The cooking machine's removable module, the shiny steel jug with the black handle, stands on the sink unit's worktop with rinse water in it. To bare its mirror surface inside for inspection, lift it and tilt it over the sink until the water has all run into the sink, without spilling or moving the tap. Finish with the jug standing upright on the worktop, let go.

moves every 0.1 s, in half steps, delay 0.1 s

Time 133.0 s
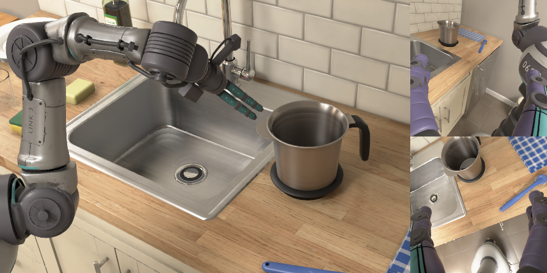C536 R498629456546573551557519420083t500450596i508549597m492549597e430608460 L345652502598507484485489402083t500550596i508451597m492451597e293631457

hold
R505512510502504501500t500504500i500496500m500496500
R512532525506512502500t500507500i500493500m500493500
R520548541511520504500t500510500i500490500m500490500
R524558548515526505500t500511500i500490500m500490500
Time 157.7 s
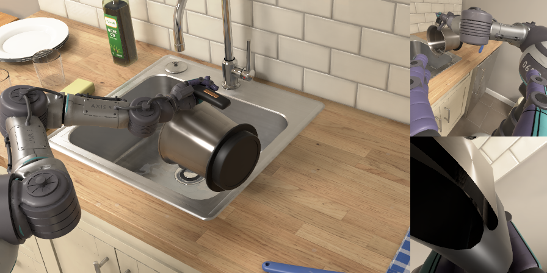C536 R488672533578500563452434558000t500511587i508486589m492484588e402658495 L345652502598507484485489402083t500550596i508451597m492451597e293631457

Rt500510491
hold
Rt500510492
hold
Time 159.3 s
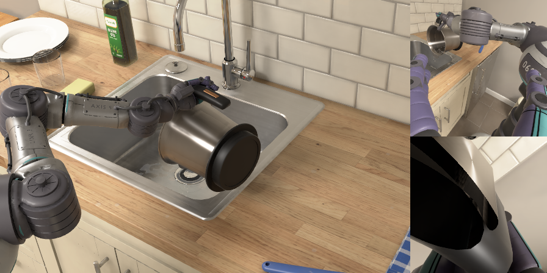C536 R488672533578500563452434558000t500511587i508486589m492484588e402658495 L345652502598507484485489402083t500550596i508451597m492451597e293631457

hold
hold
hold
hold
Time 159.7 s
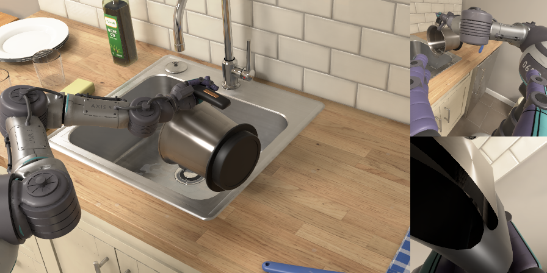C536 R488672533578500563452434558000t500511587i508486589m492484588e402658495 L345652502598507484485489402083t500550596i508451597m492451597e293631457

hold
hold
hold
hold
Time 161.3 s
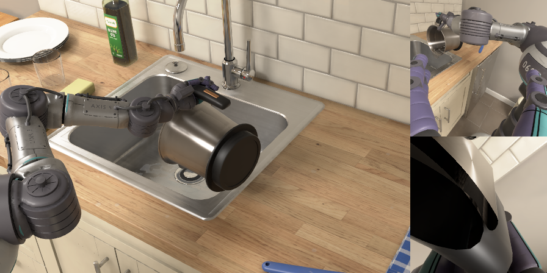C536 R488672533578500563452434558000t500511587i508486589m492484588e402658495 L345652502598507484485489402083t500550596i508451597m492451597e293631457

hold
hold
hold
hold
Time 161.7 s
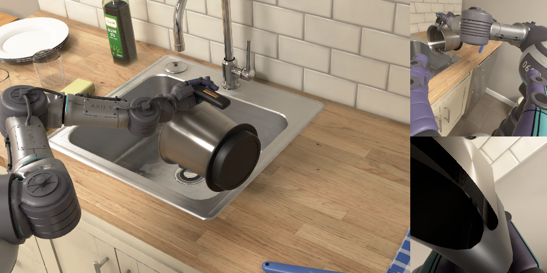C536 R488672533578500563452434558000t500511587i508486589m492483588e402658495 L345652502598507484485489402083t500550596i508451597m492451597e293631457

hold
hold
hold
hold
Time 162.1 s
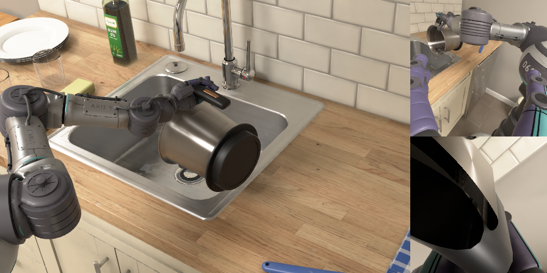C536 R488672533578500563452434558000t500511587i508486589m492483588e402658495 L345652502598507484485489402083t500550596i508451597m492451597e293631457

hold
hold
hold
hold
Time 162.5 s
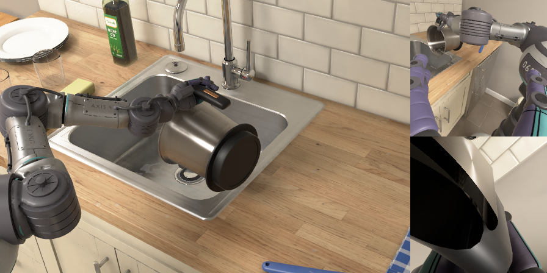C536 R488672533578500563452434558000t500511587i508486589m492483588e402658495 L345652502598507484485489402083t500550596i508451597m492451597e293631457

hold
hold
Rt500510493
hold
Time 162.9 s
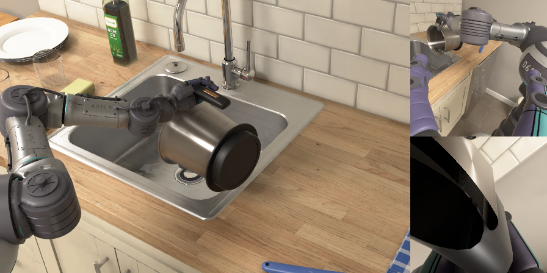C536 R488672533578500563452434558000t500511587i508486589m492483588e402658495 L345652502598507484485489402083t500550596i508451597m492451597e293631457

hold
hold
Rt500510491
hold
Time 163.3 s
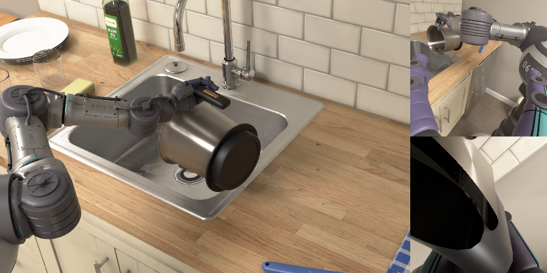C536 R488672533578500563452434558000t500511588i508486589m492483588e402658495 L345652502598507484485489402083t500550596i508451597m492451597e293631457

hold
hold
hold
Rt500509493
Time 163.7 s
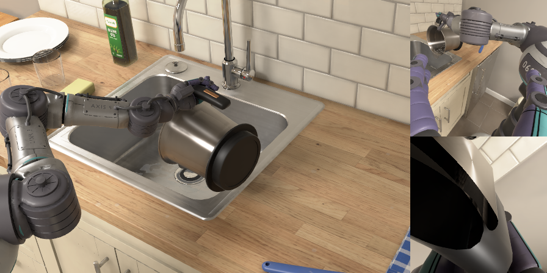C536 R488672533578500563452434558000t500511586i508486589m492483588e402658495 L345652502598507484485489402083t500550596i508451597m492451597e293631457

hold
hold
hold
hold
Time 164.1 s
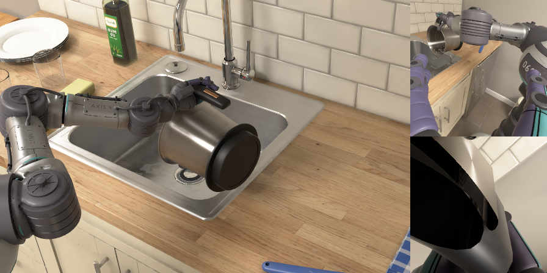C536 R488672533578500563452434558000t500511587i508486589m492483588e402658495 L345652502598507484485489402083t500550596i508451597m492451597e293631457

hold
hold
hold
hold
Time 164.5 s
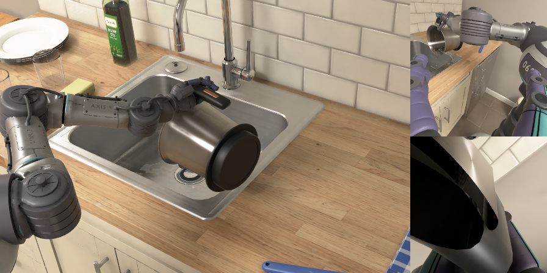C536 R488672533578500563452434558000t500511587i508486589m492483588e402658495 L345652502598507484485489402083t500550596i508451597m492451597e293631457

hold
hold
Rt500510492
hold
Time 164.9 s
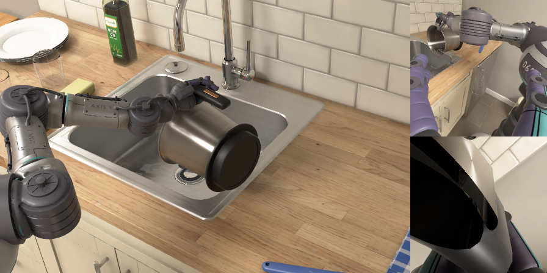C536 R488672533578500563452434558000t500511587i508486589m492483588e402658495 L345652502598507484485489402083t500550596i508451597m492451597e293631457

Rt500510492
hold
hold
hold
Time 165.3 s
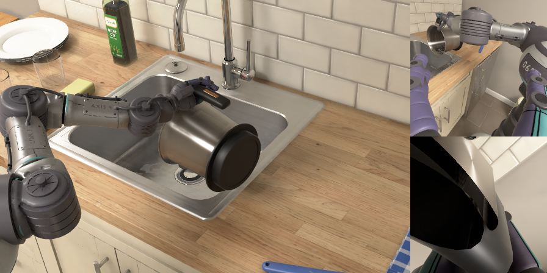C536 R488672533578500563452434558000t500511587i508486589m492483588e402658495 L345652502598507484485489402083t500550596i508451597m492451597e293631457

hold
hold
R494496504489500494500
R490496509480500489500e491510497
